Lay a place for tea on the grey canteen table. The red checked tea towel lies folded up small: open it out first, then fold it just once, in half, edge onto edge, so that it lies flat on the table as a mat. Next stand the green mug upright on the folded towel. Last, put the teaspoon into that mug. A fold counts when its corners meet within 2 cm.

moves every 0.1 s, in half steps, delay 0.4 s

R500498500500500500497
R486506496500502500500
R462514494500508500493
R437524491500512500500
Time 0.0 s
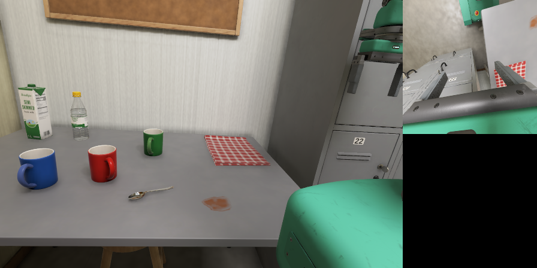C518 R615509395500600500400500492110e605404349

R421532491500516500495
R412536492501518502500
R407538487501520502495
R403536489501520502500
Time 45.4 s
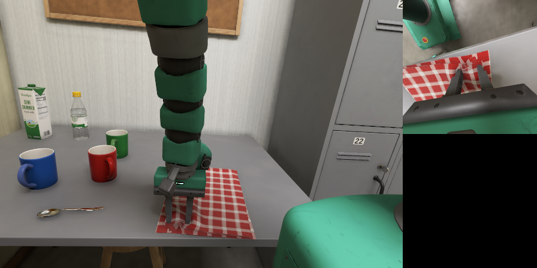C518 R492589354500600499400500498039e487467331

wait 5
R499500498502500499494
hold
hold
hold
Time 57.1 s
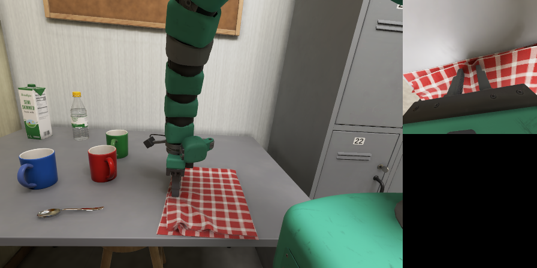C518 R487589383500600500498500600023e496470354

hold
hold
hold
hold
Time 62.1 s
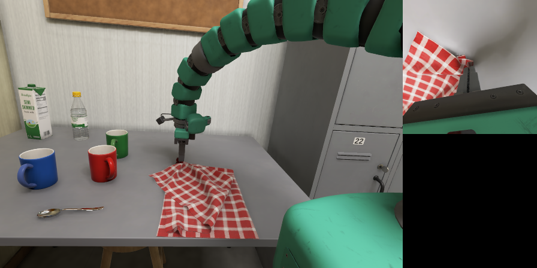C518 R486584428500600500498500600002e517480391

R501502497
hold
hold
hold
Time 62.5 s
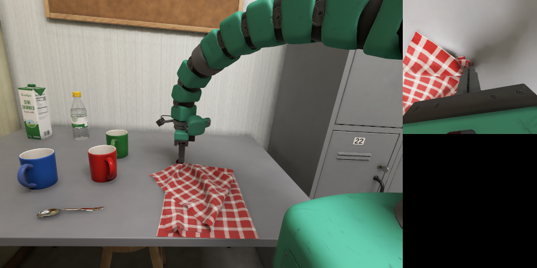C518 R486586428500600500498500600002e517482392

R499498498500500500524
hold
hold
R502498499
R502494499500500500505
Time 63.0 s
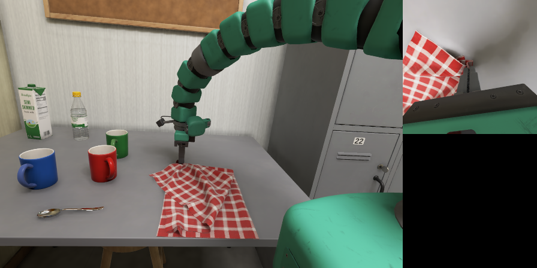C518 R486586428500600500498500600002e517482392

R502476499
R498456497500498500506
R490450483500494500500
R482458466500488500500
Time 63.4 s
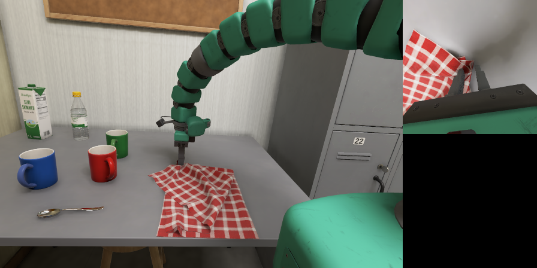C518 R486586428500600500498500600031e517482392

R479474461500478500500
R481488464500470500504e491494473
R481496464499466498500e495502475
R481498460499466498500
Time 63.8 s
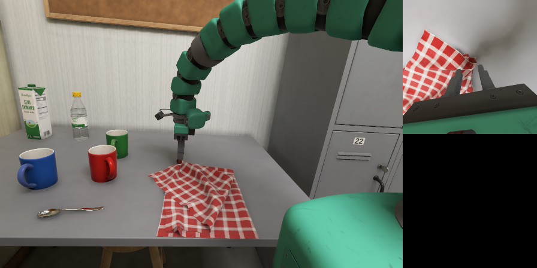C518 R485579425500600500495500600037e516476389

R476500456500466500500e479496468
R476502451498466501503e470490464
R475504450498466501500e466488462
R476504451500466500500e464490463
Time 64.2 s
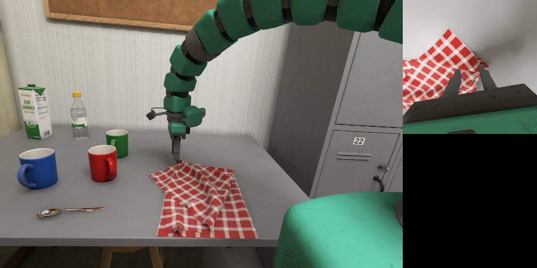C518 R481576417501600500473500596041e514473382

R474500452500466500500e463488461
R476500456499468498500e464488466
R487500470499480498500
R494498490500492500503
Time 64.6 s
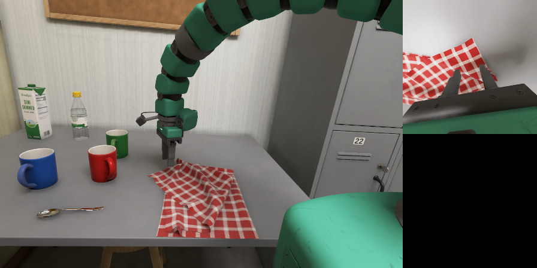C518 R476578407500600500450500586044e508471375

R502498499500500500500
hold
hold
hold
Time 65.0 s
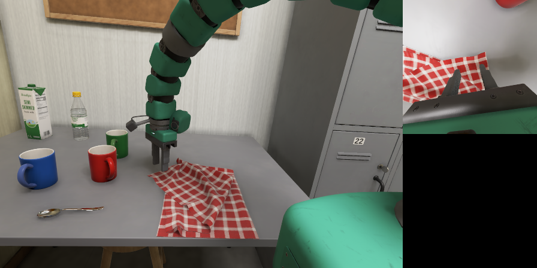C518 R472578400500600500434500575044e501469368

R494518497
R486538496
R489544497
R496534500
R499524498
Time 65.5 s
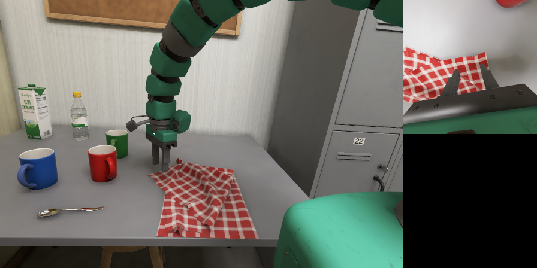C518 R472579400500600500434500576047e501469368

R499516498
R500508500
R498504501
hold
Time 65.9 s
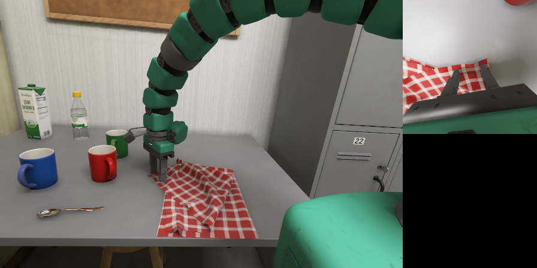C518 R470588400500600500435501576047e500476371

R499502498
hold
hold
R500500500
R501500502500500500493
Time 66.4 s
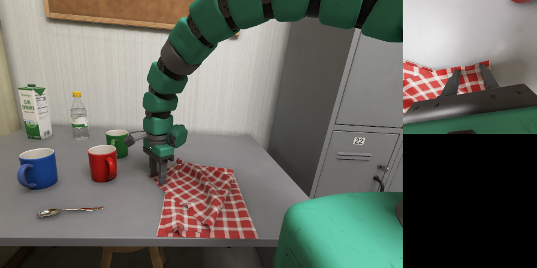C518 R470590400500600500435500576047e500479372

hold
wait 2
R502500499500500500494
R499500498
R499500498500500500493
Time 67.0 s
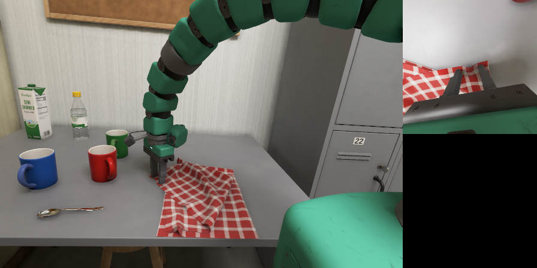C518 R470590400500600500435501576040e500479372

hold
R502500499500500500493
hold
R499500498502500499493
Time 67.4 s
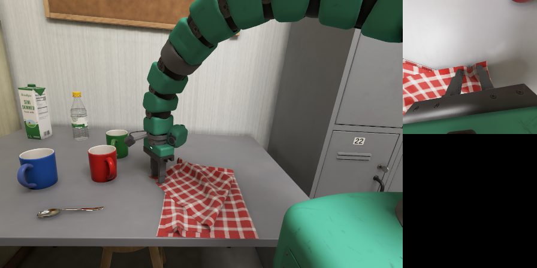C518 R470590400500600499435501576027e500479372

hold
R500500500500500500495
R500500500
R499500498501500502495
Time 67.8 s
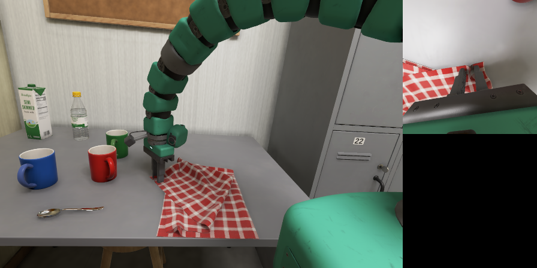C518 R470590400500600500435501576014e500479372

hold
R502500499
hold
R499500498
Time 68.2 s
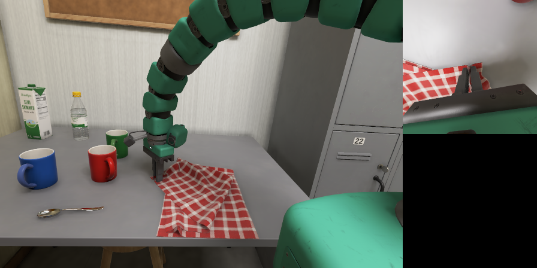C518 R470590400500600500435500576003e500479372

hold
R500500500
hold
R499500498
R499494498
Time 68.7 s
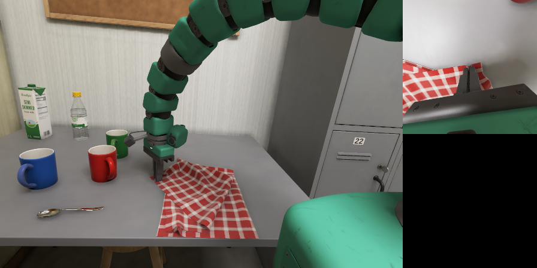C518 R470590400500600500435500576003e500478371

R499486498
R499478498
R501472497
R501468497
R500466500
R500476500
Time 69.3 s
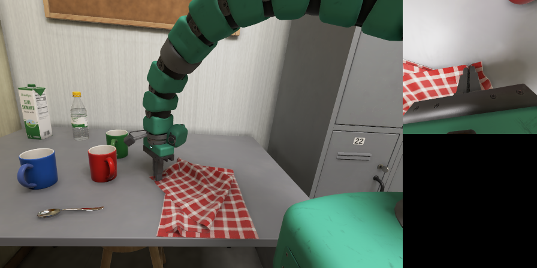C518 R470589400500600500435500576003e500477371

hold
hold
hold
hold
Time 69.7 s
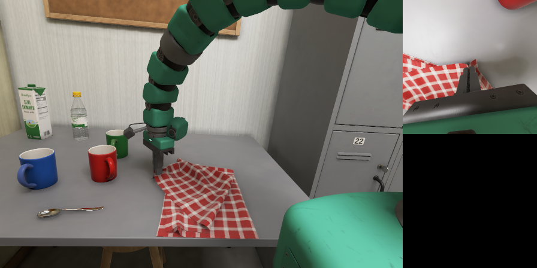C518 R470583399500600500435499576003e500473369

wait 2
R506482522503502501500
R511466547504506502500
R515454565507512505500
R515452573511516507500
R515450573515522510500
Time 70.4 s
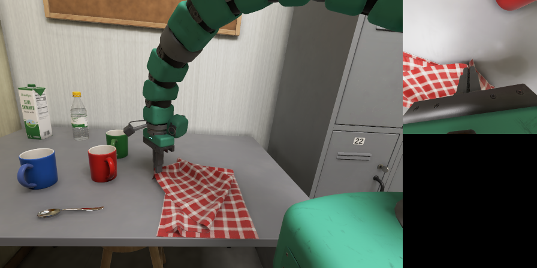C518 R470581400500600500435500576003e500472369

R512452572517526513500
R510454573520528514500
R510458576520528514500
R507466579521528516500
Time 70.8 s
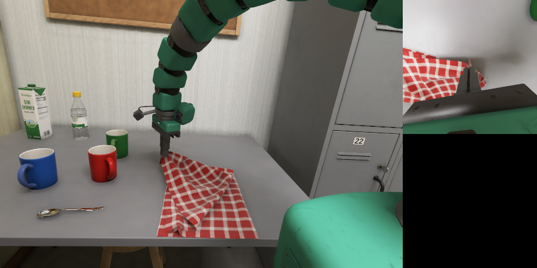C518 R473572414496600507442492581003e504467374

R505474583520528518500
R502482582518526519500
R500488583518526519500
R496496581518526522500
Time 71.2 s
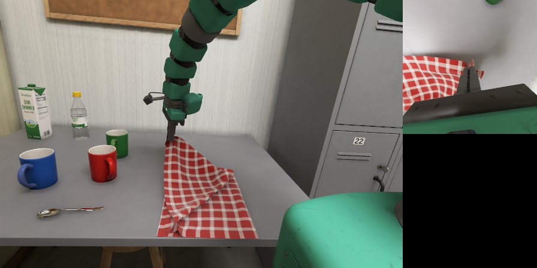C518 R475563431489597521462476589003e509461377

R493502576518524522500
R491504575519524524500
R490512573517524525500
R487528577515524526500
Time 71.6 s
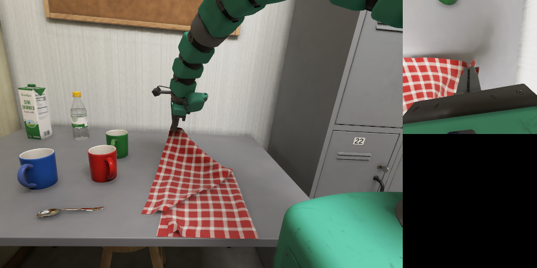C518 R475561449481591536485461591003e514463384

R485540581515524526500
R482546585516522528500
R486554578513520527500
R488560567512516521500
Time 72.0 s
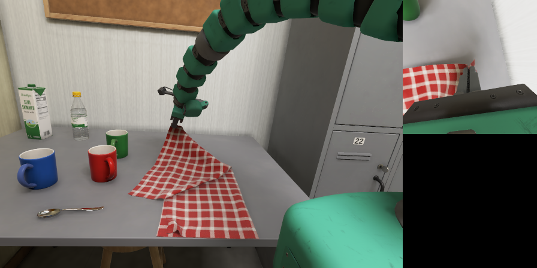C518 R473563465474583549508451587003e517471391

R488558558510510513500
R491554547507506508500e487600510
R490548534504504507500e489594504
R494530517
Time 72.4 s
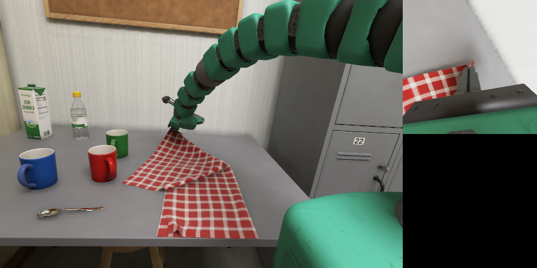C518 R469574483468573561531448579003e518489400

R496510505
hold
hold
hold
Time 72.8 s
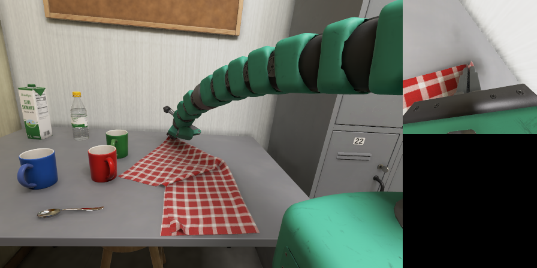C518 R468585493467569564538447576003e517511403

hold
R501498497500500500523
hold
R500496500
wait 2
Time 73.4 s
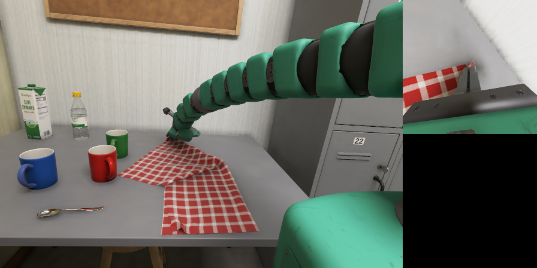C518 R467586493467568565538447576003e517514403

hold
R499486498500500500506
R499462498
R496446486499498498505
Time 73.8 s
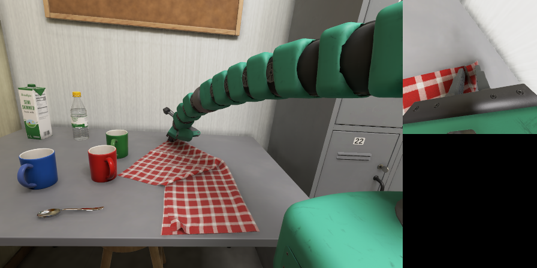C518 R467586493467568565538447576026e517514403

R495444464497492495500
R492454451497484490500
R495472452493478483500
R495484452491472480500
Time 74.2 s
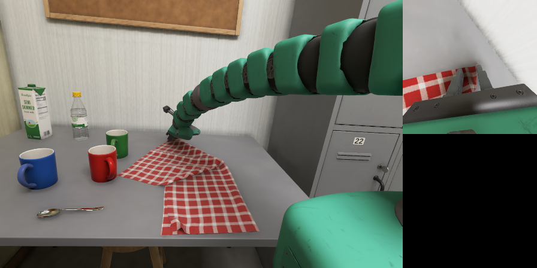C518 R467583493466568565538447576032e517510403

R495486447491468480500
R495486440491468480500e525480492
R492486435489468481500
R493490432488468479503
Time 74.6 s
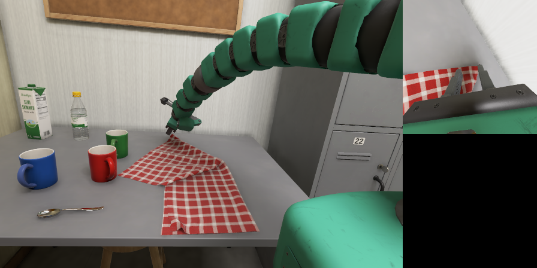C518 R466574484465573559526446580037e517494401

R491488433491468480500
R491490433489468481500
R492492435489470481500
R490492436489470481500
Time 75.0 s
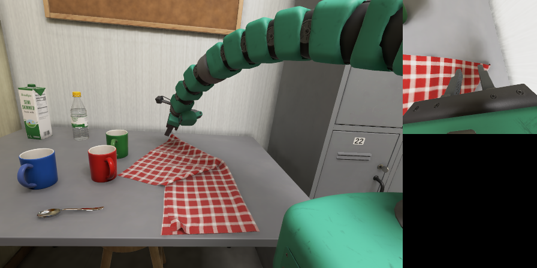C518 R465571472465581547499450587037e521489399

R487494434489468481500e497504490
R489496437487468486500
R486502436483468494500
R484502437480468498503
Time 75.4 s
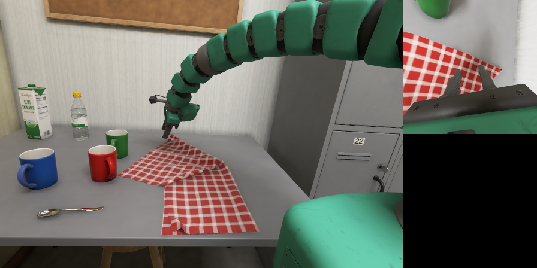C518 R463570458468589533473458587040e521484395

R484504437478466499500
R482502438478466499500
R484508437478468499500
R482506438480468498500
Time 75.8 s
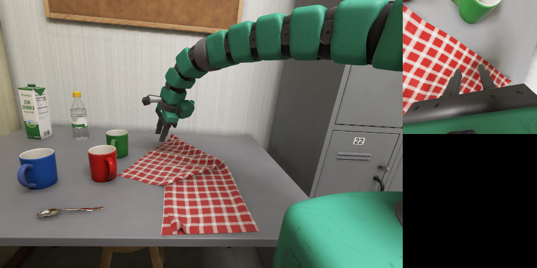C518 R461569444471594518450469581040e521485394

R484508437480468498500e478530506
R482508438480468498500e469514507
R484506437480468498503e464510505
R484504437480468498500e463514503
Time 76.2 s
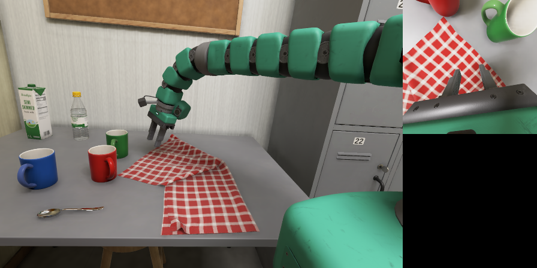C518 R457571431471596497431481570043e522492395

R483504440480468498500e457520502
R484508437480468498500e455530499
R485504439480468498500e451532496
R489502453485474497500e464526493
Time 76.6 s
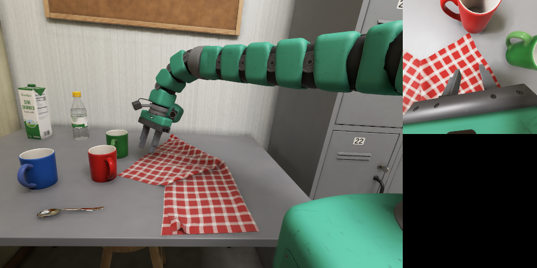C518 R454573418475594477416491554043e516496396

R495502475
hold
hold
hold
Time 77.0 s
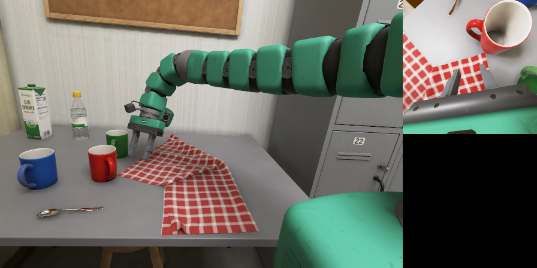C518 R451574405484590459406499533046e508500396

R499522494498498501500e491502501
R497548490498496501500e477502497
R495554491e478506494
R496542498e483508494
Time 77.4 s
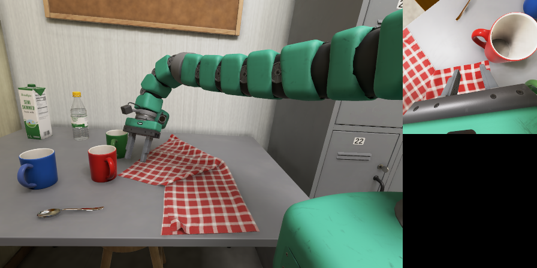C518 R451575402487588455404500528046e505502395

R499532498e485506495
R498512501e488498495
R500508500
R499506498
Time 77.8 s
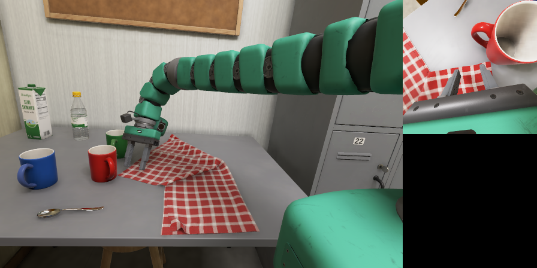C518 R450583401488588454403500526046e502504395

hold
hold
R502502499
R502502499501500502500
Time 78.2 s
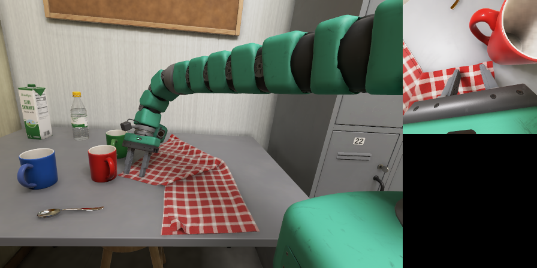C518 R450588401488588454403500526046e499505394

hold
R502504499
hold
hold
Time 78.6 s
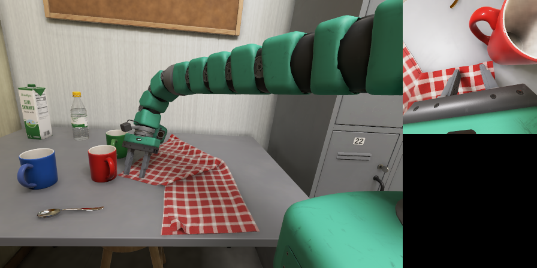C518 R450588401488588454403500526046e499505394

hold
R500504500501500502494
hold
hold
R502504499500500500497
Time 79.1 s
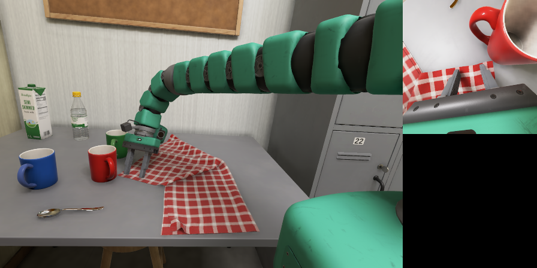C518 R450588401487588454403500526046e499505394

hold
hold
R501504497500500500496
hold
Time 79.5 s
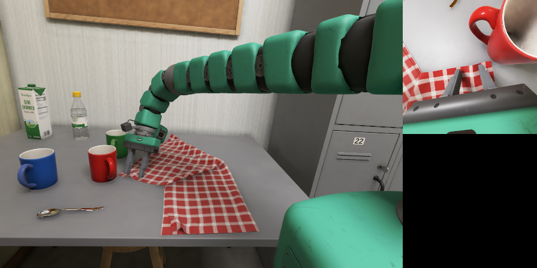C518 R450588401487588455404499526037e499505394

R501504497501500502493
hold
R501504497500500500494
hold
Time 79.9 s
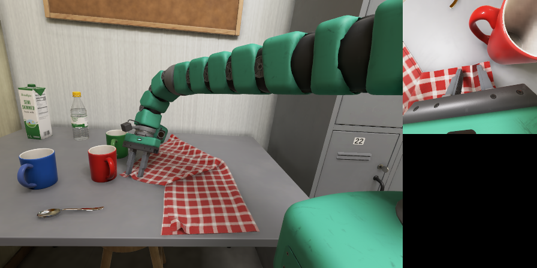C518 R450588401487588454404500526033e499505394

R501504497500500500493
hold
R501504497500500500495
hold
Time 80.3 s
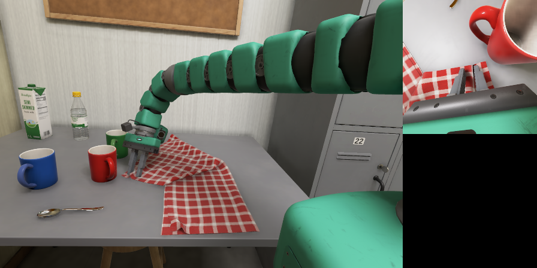C518 R450588401487588454404499526021e500505394

hold
hold
hold
hold
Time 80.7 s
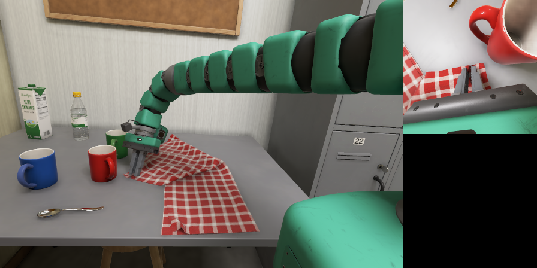C518 R450588401487588455404499527009e500505394

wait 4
R500502496
R501496497
R503490498
R505480501500500500495
R506470503
R507464505500500500492
R509464507
R505476504
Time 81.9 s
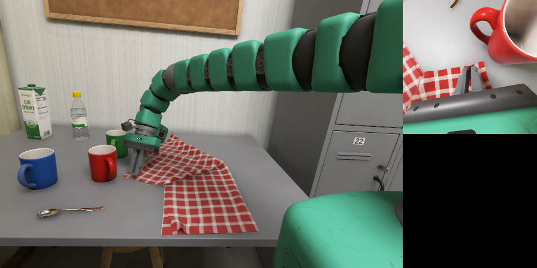C518 R450588401487588454404499527008e500504394

hold
hold
hold
hold
